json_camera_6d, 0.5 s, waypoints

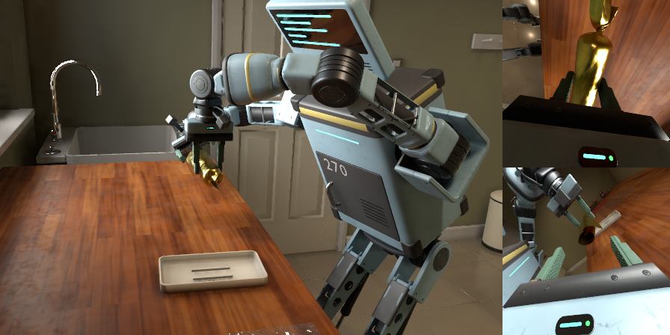R -155 -50 1358, 26 28 -92, -85 52 -8, 86. L -107 2 1179, -4 96 29, -97 3 -26, 45. Camera 495, 4 -96 -29
{"right": {"position": [-0.155, -0.050, 1.358], "rotation": [-0.452, -0.808, -0.377, -0.853, 0.515, -0.082], "gripper": 0.086}, "left": {"position": [-0.107, 0.002, 1.179], "rotation": [0.257, 0.290, -0.922, -0.965, 0.034, -0.258], "gripper": 0.045}}

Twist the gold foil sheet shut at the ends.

{"right": {"position": [-0.150, -0.045, 1.336], "rotation": [-0.414, -0.828, -0.379, -0.872, 0.480, -0.095], "gripper": 0.096}, "left": {"position": [-0.106, 0.001, 1.179], "rotation": [0.256, 0.290, -0.922, -0.966, 0.034, -0.258], "gripper": 0.040}}
